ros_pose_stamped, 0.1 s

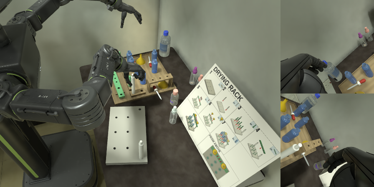R 523 -93 190, 16 -23 -96, 93 37 7, 40, tips 13 13 104, 20 66 105, 5 65 105, -8 34 55, -18 33 50. L 581 244 264, 10 -9 -99, -99 1 -10, 81, tips 13 10 103, 18 -89 104, 3 -90 105, -11 -90 102, -24 -88 86. Base. Camera 383 -762 875, 15 65 -75, 97 -24 -1
right_pose: {position: {x: 0.5234, y: -0.0929, z: 0.1898}, orientation: {x: 0.558, y: 0.817, z: -0.049, w: 0.134}}
right_gripper: {position: 0.0400}
right_thumb: {thumb_x: 0.0130, thumb_y: 0.0128, thumb_z: 0.1041}
right_index: {index_x: 0.0201, index_y: 0.0655, index_z: 0.1053}
right_middle: {middle_x: 0.0049, middle_y: 0.0653, middle_z: 0.1054}
right_ring: {ring_x: -0.0085, ring_y: 0.0341, ring_z: 0.0551}
right_little: {little_x: -0.0178, little_y: 0.0327, little_z: 0.0500}
left_pose: {position: {x: 0.5806, y: 0.2439, z: 0.2644}, orientation: {x: -0.701, y: 0.710, z: -0.068, w: 0.004}}
left_gripper: {position: 0.0806}
left_thumb: {thumb_x: 0.0126, thumb_y: 0.0103, thumb_z: 0.1033}
left_index: {index_x: 0.0177, index_y: -0.0891, index_z: 0.1042}
left_middle: {middle_x: 0.0033, middle_y: -0.0896, middle_z: 0.1052}
left_ring: {ring_x: -0.0105, ring_y: -0.0901, ring_z: 0.1021}
left_little: {little_x: -0.0237, little_y: -0.0879, little_z: 0.0857}
base: {forward: 0.0000, left: 0.0000, turn_left: 0.000}

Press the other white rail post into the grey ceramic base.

right_pose: {position: {x: 0.5267, y: -0.0467, z: 0.1907}, orientation: {x: 0.592, y: 0.804, z: -0.016, w: 0.049}}
right_gripper: {position: 0.0404}
right_index: {index_x: 0.0201, index_y: 0.0652, index_z: 0.1052}
right_middle: {middle_x: 0.0049, middle_y: 0.0650, middle_z: 0.1054}
right_little: {little_x: -0.0180, little_y: 0.0332, little_z: 0.0496}
left_pose: {position: {x: 0.5805, y: 0.2438, z: 0.2640}, orientation: {x: -0.701, y: 0.710, z: -0.068, w: 0.004}}
base: {forward: 0.0000, left: -0.0001, turn_left: 0.000}
